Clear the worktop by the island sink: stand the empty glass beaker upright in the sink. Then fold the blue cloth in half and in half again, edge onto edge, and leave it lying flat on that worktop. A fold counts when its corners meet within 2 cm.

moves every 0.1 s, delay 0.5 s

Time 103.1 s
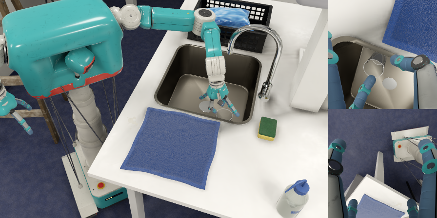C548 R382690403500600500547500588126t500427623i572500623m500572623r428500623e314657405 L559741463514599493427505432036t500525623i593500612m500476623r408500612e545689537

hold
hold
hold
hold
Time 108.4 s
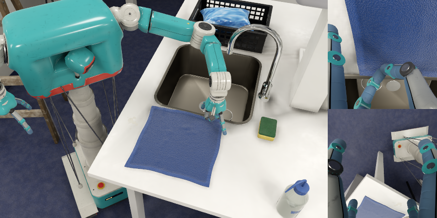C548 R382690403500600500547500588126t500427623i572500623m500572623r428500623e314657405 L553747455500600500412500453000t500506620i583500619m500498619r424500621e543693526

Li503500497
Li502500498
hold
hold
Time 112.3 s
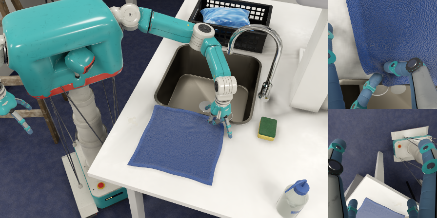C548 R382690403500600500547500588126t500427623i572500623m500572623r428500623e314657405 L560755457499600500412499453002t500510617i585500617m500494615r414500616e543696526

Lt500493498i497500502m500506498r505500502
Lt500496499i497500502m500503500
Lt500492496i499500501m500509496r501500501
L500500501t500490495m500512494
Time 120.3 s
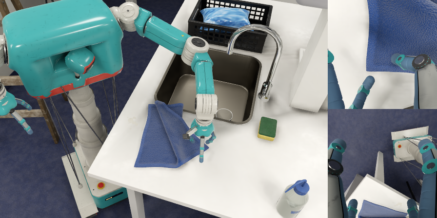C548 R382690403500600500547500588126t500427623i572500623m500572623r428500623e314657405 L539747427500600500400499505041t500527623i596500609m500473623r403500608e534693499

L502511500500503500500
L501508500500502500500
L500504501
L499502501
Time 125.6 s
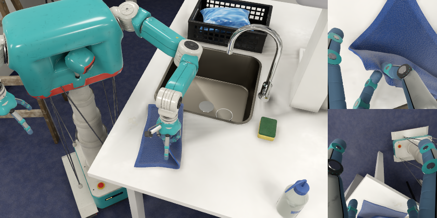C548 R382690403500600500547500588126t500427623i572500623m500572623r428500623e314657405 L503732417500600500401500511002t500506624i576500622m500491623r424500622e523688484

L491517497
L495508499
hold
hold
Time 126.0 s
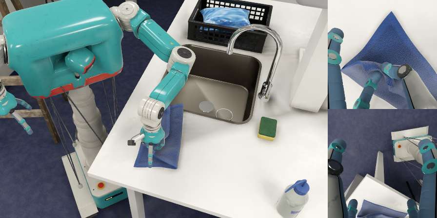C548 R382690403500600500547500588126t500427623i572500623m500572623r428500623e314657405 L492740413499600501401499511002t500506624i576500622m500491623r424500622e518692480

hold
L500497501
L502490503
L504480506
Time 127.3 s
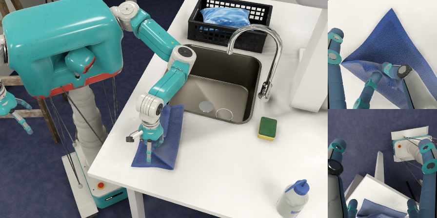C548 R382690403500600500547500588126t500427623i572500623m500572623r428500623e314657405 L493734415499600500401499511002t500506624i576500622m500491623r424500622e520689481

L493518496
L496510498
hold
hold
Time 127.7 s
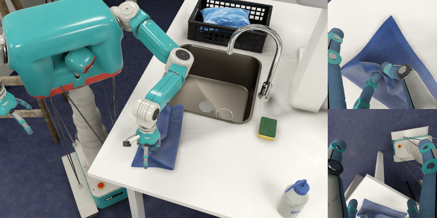C548 R382690403500600500547500588126t500427623i572500623m500572623r428500623e314657405 L489741412499600501401499511002t500506624i576500622m500491623r424500622e517692479

hold
hold
L504490503
L507480506
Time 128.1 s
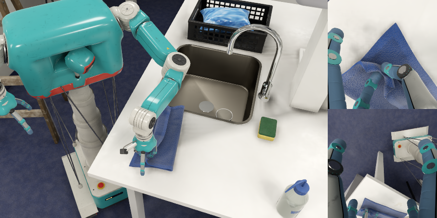C548 R382690403500600500547500588126t500427623i572500623m500572623r428500623e314657405 L486748411499600500401499511002t500506624i576500622m500491623r424500622e514696477

L509474507
L511472508e509492505
L511471508e510491507
L511472509
L509475508
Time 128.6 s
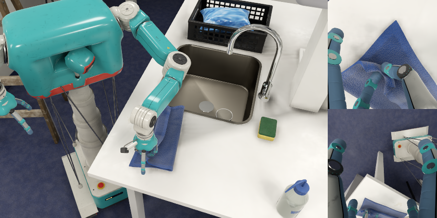C548 R382690403500600500547500588126t500427623i572500623m500572623r428500623e314657405 L488744412499600500401499511002t500506624i576500622m500491623r424500622e516694478

L506480507e507487504
L504488505e505490503
hold
hold
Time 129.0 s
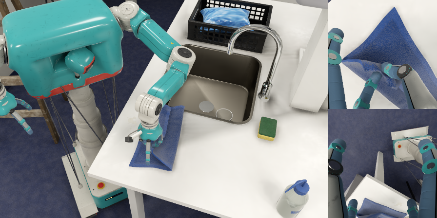C548 R382690403500600500547500588126t500427623i572500623m500572623r428500623e314657405 L492734415499600500401499511002t500506624i576500622m500491623r424500622e519691480

hold
hold
L492506498
L485515495
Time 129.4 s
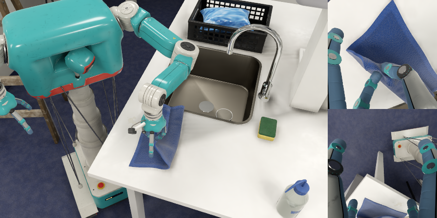C548 R382690403500600500547500588126t500427623i572500623m500572623r428500623e314657405 L494727417499600500401499511002t500506624i576500622m500491623r424500622e522686482

L481521493
L481522493
L483524493
L486526493
L490525494
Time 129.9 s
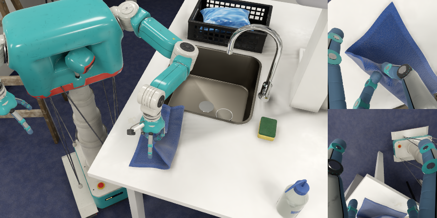C548 R382690403500600500547500588126t500427623i572500623m500572623r428500623e314657405 L491731416499600500401499511002t500506624i576500622m500491623r424500622e520687481

L494520496
L497511498
hold
hold
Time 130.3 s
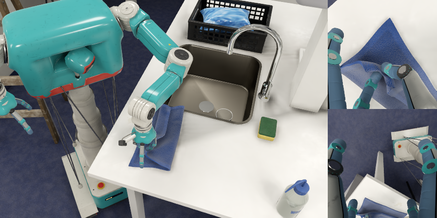C548 R382690403500600500547500588126t500427623i572500623m500572623r428500623e314657405 L484742412499600501401499511002t500506624i576500622m500491623r424500622e515692477

hold
Lt500484490m500522486
Lt500490493i506500497m500516490r494500497
Lt500500498i513500493m500504497r488500493
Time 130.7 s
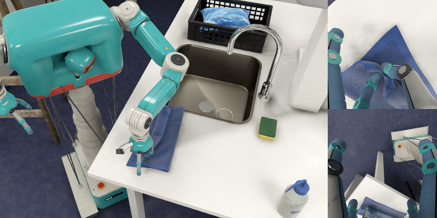C548 R382690403500600500547500588126t500427623i572500623m500572623r428500623e314657405 L483748411499600500401499511002t500506624i576500622m500491623r424500622e513695476

Lt500507500i515500491m500496500r481500488
Lt500507500i512500492m500495500
Lt500506500i508500494m500494501r490500492
Lt500503500i507500494m500497500
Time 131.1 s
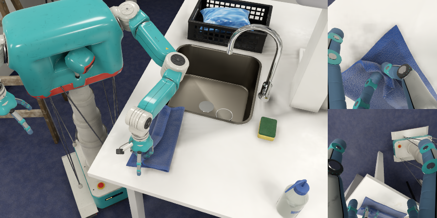C548 R382690403500600500547500588126t500427623i572500623m500572623r428500623e314657405 L483748411499600500401499511003t500507624i576500622m500491623r424500622e513695476

Lt500501500m500499500r497500497
L500496501t500499500
L500485501r497500497
L504476505500502500500r497500497
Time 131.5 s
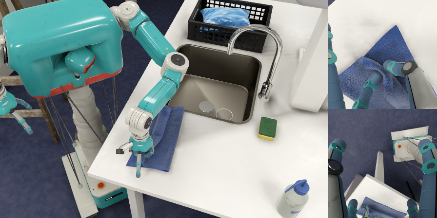C548 R382690403500600500547500588126t500427623i572500623m500572623r428500623e314657405 L483748411499600500401499511012t500513623i590500614m500488623r407500611e513695476

L516480519500506502500r497500497
L528489533501510503500
L535498541501512504500
L535501542501513504500e534506541
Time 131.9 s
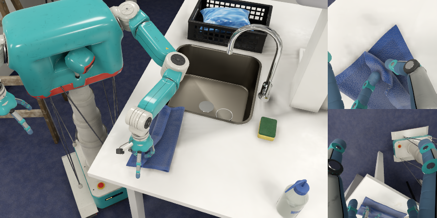C548 R382690403500600500547500588126t500427623i572500623m500572623r428500623e314657405 L483746411499600500401499511015t500514623i596500609m500486623r407500611e513694476

L535503542501514504500
L534504542502513504500
L528506539501510503500
L520508534501507502500
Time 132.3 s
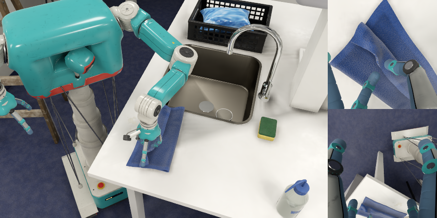C548 R383690403500600500547500588126t500427623i572500623m500572623r428500623e314657405 L493741423496600501403496524014t500514623i596500608m500486623r407500611e525692487

L512510527
L507510520
L503506511
hold
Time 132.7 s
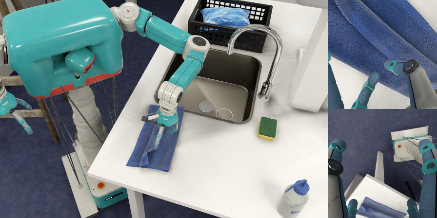C548 R383690403500600500547500588126t500427623i572500623m500572623r428500623e314657405 L507743440491599504409490541014t500514623i596500608m500486623r407500611e537694506

hold
L499500500
L500505501
L500510501
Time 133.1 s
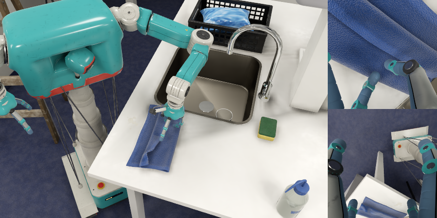C548 R382690403500600500547500588126t500427623i572500623m500572623r428500623e314657405 L511747449490599505411489543014t500514623i596500608m500486623r407500611e540694514

L500512500
L500510500500501500500
L500506500
hold
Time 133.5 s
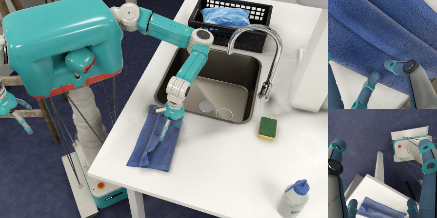C548 R382690403500600500547500588126t500427623i572500623m500572623r428500623e314657405 L511748449490599505411489543014t500514623i596500608m500486623r407500611e540695514

L500501501
L500500501
Lm500499501
hold
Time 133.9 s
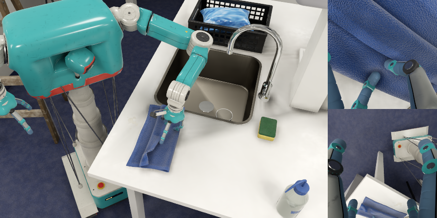C548 R382690403500600500547500588126t500427623i572500623m500572623r428500623e314657405 L511752449490599505411489544013t500514623i596500608m500487623r407500611e540697514

hold
Lm500498502
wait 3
L498500502t500505500m500492502
L492500505499500497500t500515499m500482501
L486500508497500494500t500526498m500470499
L482500510497500495500t500535497m500461497
L482500510498499497500t500530499m500455494
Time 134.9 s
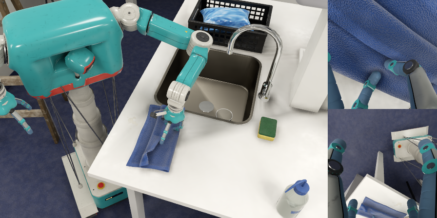C548 R382690403500600500547500588126t500427623i572500623m500572623r428500623e314657405 L511752449490599505411489544013t500514623i596500608m500487623r407500611e540697514

L481499510499499498500t500525501m500452490
L482499510500500499500t500516502m500456487
L489499506t500511501m500468488
Lt500507500m500501503
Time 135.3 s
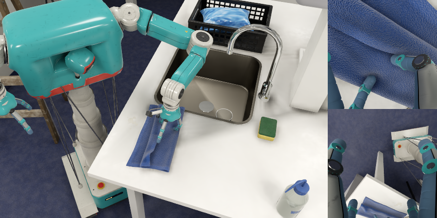C548 R382690403500600500547500588126t500427623i572500623m500572623r428500623e314657405 L506752451496600502411496544058t500537622i596500608m500466623r407500611e540697515

L499499501m500514507
Lm500519509
L500498501m500515506
L500492501
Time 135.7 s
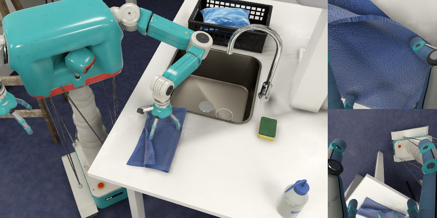C548 R382690403500600500547500588126t500427623i572500623m500572623r428500623e314657405 L499752455498600501410498544126t500563623i596500608m500419615r407500611e539698515

L499485501t500498501m500509503r497500497
L499483501t500493502i497500503m500513503r498500499
L500484501t500488502i495500504m500518502r502500501
L500489500t500500499i501500500m500497499r497500497
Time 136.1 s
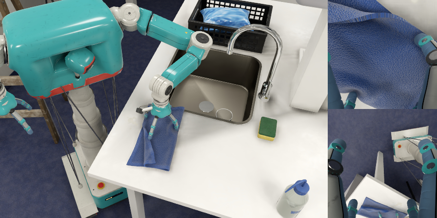C548 R382690403500600500547500588126t500427623i572500623m500572623r428500623e314657405 L499753455498600501410497544123t500566623i596500608m500430621r407500611e539698515

Lm500491498
hold
Lt500503500
Lt500497500m500502499
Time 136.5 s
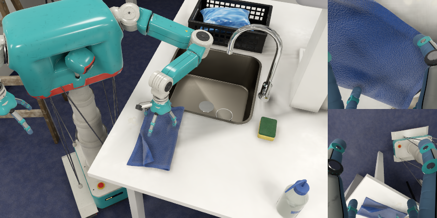C548 R382690403500600500547500588126t500427623i572500623m500572623r428500623e314657405 L499746455498600501410498544103t500561624i594500610m500444625r407500612e540695514

L499498497500496500500t500486500m500511500
L498498492500490500500t500485500m500512500
L497498487500485499500t500490500m500513500
L496498485500483499500t500496500m500512500
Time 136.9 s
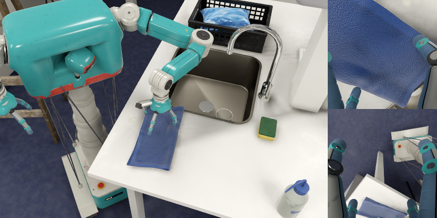C548 R382690403500600500547500588126t500427623i572500623m500572623r428500623e314657405 L499746455498600501410497544115t500564623i596500609m500436623r405500609e540695514

L495497484500482500500t500498500m500512500
L495498485500482500500t500496500m500512500
L496498485500482500500t500494500m500512500
L496498484500482500500t500492500m500512500
